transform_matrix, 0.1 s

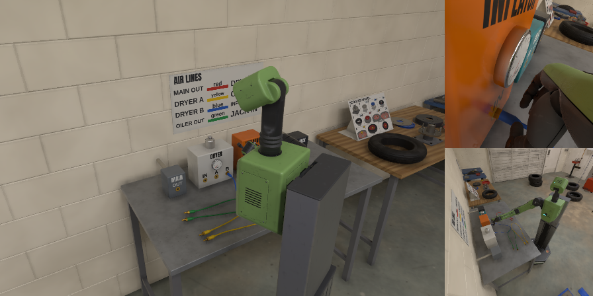R 473 -640 55, 29 -16 -94, -30 -95 7, 13, tips 17 27 107, 17 67 107, 7 44 74, -10 40 66. Base. Camera -349 755 986, 54 -71 -45, -80 -60 0
matrix: 0.910 -0.300 0.288 0.473 -0.264 -0.951 -0.158 -0.640 0.321 0.068 -0.945 0.055; gripper: 0.013; thumb: 0.017 0.027 0.107; index: 0.017 0.067 0.107; middle: 0.007 0.044 0.074; ring: -0.010 0.040 0.066
base: 0.000 0.000 0.000

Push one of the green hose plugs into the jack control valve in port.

matrix: 0.951 -0.152 0.270 0.452 -0.100 -0.975 -0.197 -0.618 0.294 0.160 -0.942 0.068
